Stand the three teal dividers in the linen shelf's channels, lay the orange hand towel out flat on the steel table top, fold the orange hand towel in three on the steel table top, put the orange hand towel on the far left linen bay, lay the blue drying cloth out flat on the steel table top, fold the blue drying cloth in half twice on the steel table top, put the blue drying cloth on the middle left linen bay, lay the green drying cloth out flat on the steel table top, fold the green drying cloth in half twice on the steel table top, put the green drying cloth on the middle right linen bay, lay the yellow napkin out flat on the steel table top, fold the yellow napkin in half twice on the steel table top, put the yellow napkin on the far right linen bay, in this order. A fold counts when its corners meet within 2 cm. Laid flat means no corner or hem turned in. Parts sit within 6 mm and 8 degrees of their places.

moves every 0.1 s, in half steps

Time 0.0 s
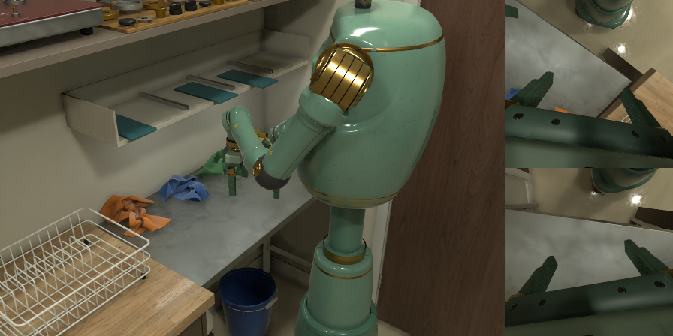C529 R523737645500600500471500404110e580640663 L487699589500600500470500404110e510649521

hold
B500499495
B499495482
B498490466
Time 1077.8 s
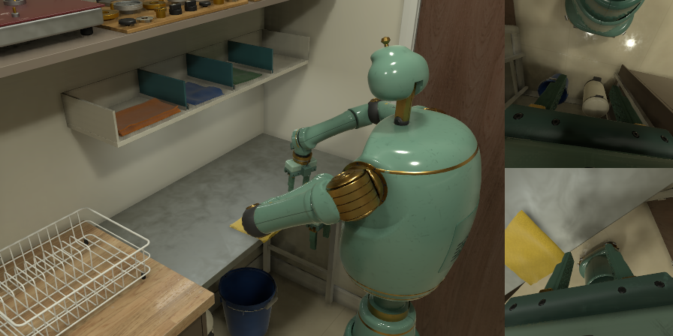C529 R539742653492599507587504549052e610671670 L552755589500600500437500422070e501697538

R500500494493520512500 L477494473500508500500
R500500492489522513500 L471492468500510500500
R499500490487524516500 L470490464500512500500
R499500488487526516500 L470490462500512500500
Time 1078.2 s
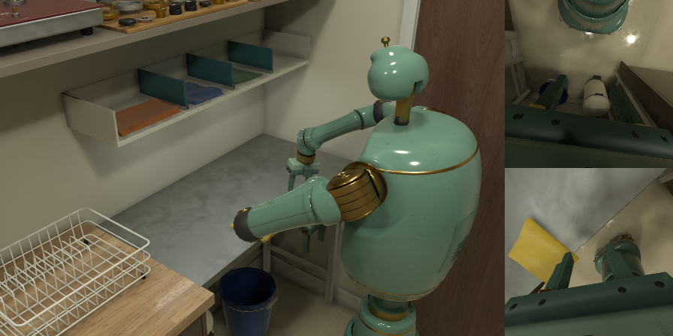C529 R539742651482598501593516532052e616673671 L546753582500600501431501427070e496695531

R499500488489528515500 L470490464498512500500
R499500488489528515500 L468492465498512500500
R499500488488526518500 L470494464500510500500
R501502487488526518500 L472494464500510500500e484498454
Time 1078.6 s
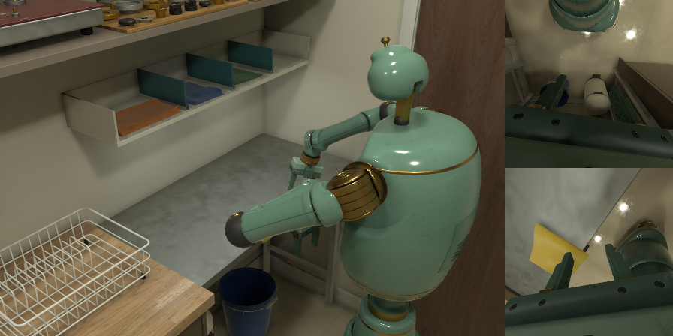C529 R539742648470595498595530511052e621675672 L539751574500600501425501433070e491693522

R500502485489526515500 L474494463498512500500
R500502485494524518500 L473492466498512500500
R498504484497522521500 L473490468500510500500
R497508480502522522500 L473492468500510500500
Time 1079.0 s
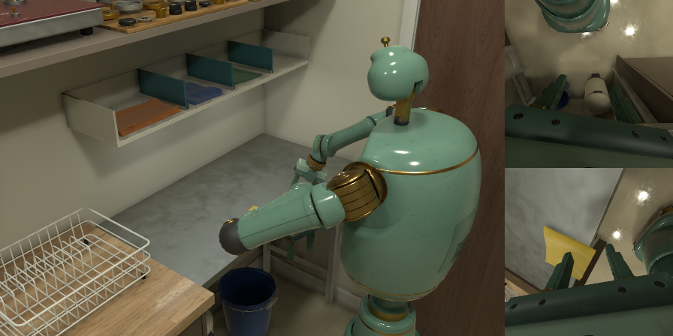C529 R538743645457590500590543492052e627678671 L534750566500600500420501440070e487691512

R498510476506520523500 L473492468500510500500
R496514470508520525500 L473492468500510500500
R493516465509520527500 L476492469499510502500
R492520461509518527500 L476492469498510500500
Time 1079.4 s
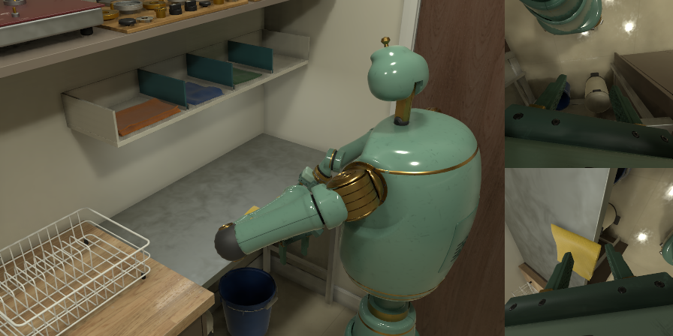C529 R538746639444582511580557483052e630686668 L529748560500600500416500446070e485688502

R492522459509518527500 L476490469500510500500
R490522459508520525500 L478490469500510500500
R490522459508520525500 L478492469500510500500
R488522462509520527500 L478490469500510500500
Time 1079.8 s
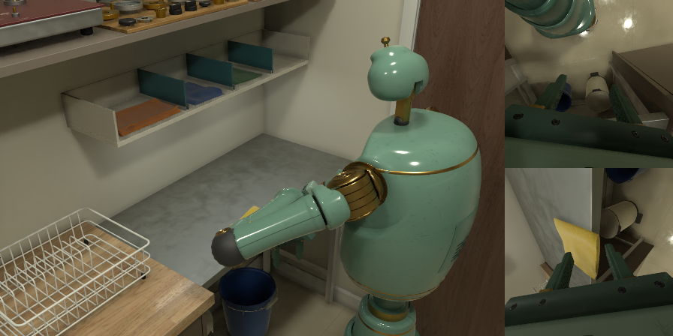C529 R535752629431567526563574475052e630700660 L523746553500600501412501453070e484685493

R484524463509520527500 L478490469498508500500
R483524465508520525500 L476490469498510500500
R482522470510518524500 L476490469500510500500
R479522474515516525500e479546443 L477490467500510500500
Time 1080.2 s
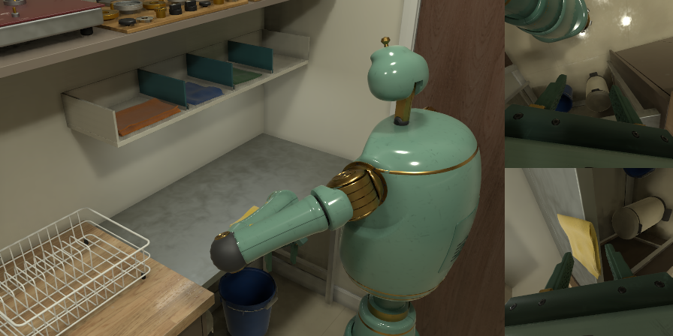C529 R531757622424551540544586473052e628714648 L518744546500600500408500460070e484681483

R477522475519514524500e473542443 L477490467500510500500
R475524473519514524500 L477490465500508500500
R473524476519514524504 L477490465500508500500
R476520477518512520500 L479490468498508500500
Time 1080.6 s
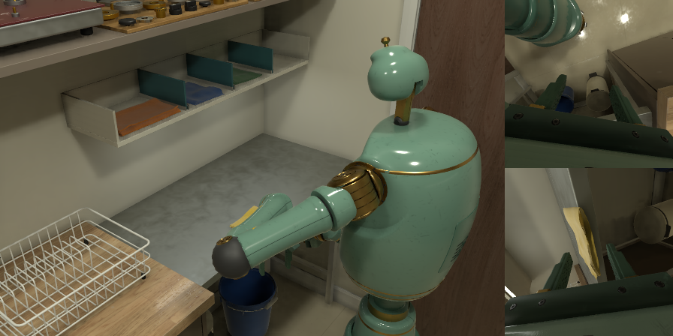C529 R526762617422530554524595482056e622723634 L513742538500600500406500466070e486676472

R478518479517510518497 L482492471498508500500
R482514486514508515500 L486494479500506500500
R487510489509506510500 L492496484500504500500
L496496491
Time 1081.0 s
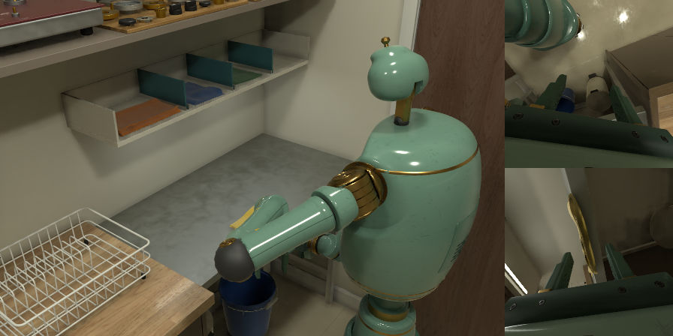C529 R522765614422518561514598489053e616727624 L510741534500600500405500470070e488673466

R500502498
R500500500
hold
hold
R497498503
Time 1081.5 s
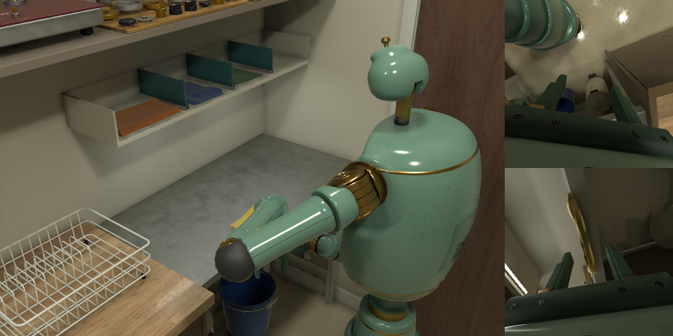C529 R522765614422518561514598489053e616727623 L510740534500600500405500470070e488673466

R495498505
R490498509
R486498512
R486500512
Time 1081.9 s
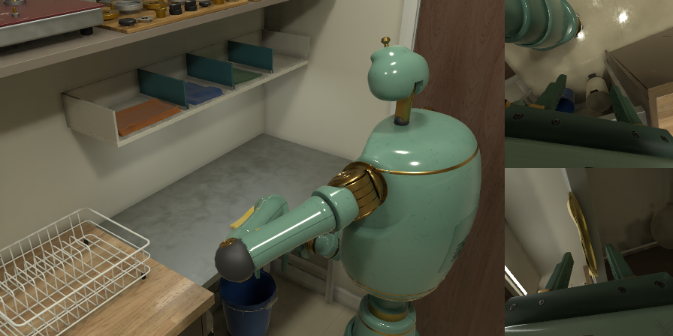C529 R520764616422518560514598489053e615726624 L510740534500600500405500470070e488673466

R486500512
R485498512
R483498515500500500503
R485498514
